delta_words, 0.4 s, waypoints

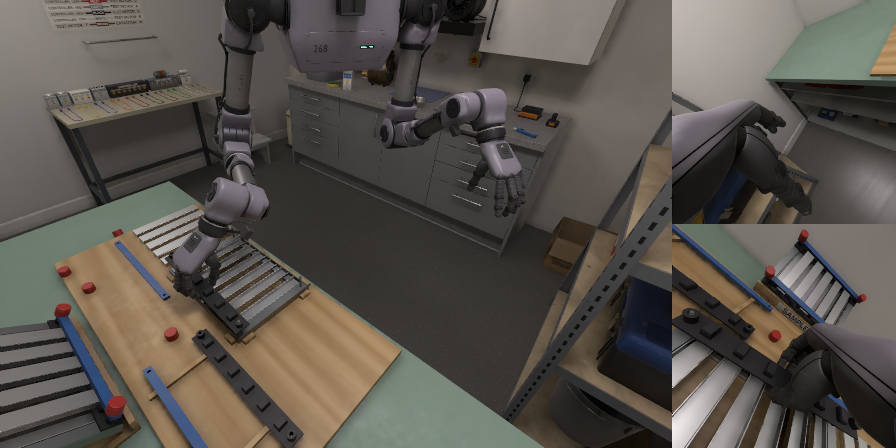R -298 572 518, -4 100 2, -67 -1 -75, 28, tips 15 26 124, 22 70 125, 5 70 125, -12 43 55, -28 40 51. L 378 421 680, 0 100 0, -32 0 95, 96, tips 15 12 123, 26 -105 124, 5 -106 125, -16 -106 122, -40 -102 103. Base. Camera 634, 1 60 80, 100 -2 0

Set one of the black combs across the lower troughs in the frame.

R down 4 tipright 1 close 15t503522493i499488497m500490496r500500500l500500500 B500500500
